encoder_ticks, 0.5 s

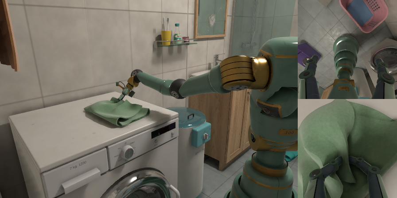R joints -52 32 134 43 60 -80 60, -250 -634 875, 26 -60 -75, -95 -5 -29, 5, tips 0 -11 95, 0 5 94. L joints 100 18 -69 101 -82 111 -4, 357 -4 1022, 0 0 -100, 0 -100 0, 83, tips 0 50 96, 0 -49 97. Torso joints 311. Camera 711 -394 1204, -95 -8 -30, -7 100 -3
1461,2416,3569,2541,2727,1142,2728,5,0,-11,95,0,5,94,3186,2251,1263,3202,1118,3310,2000,83,0,50,96,0,-49,97,311

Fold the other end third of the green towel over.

1462,2414,3568,2553,2722,1146,2736,0,0,15,78,0,-24,69,3186,2251,1263,3203,1118,3311,2001,83,0,50,96,0,-49,97,311
